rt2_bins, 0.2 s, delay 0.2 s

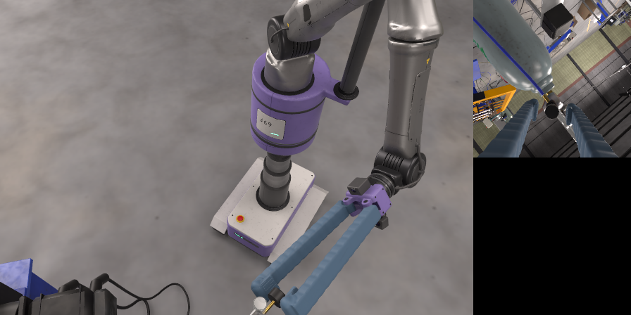R 799 370 1430, 98 -22 0, 15 68 71, 70. Camera 993 409 2133, -48 -32 -82, -54 84 -1

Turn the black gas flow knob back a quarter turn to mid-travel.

0 102 133 128 128 128 128 162
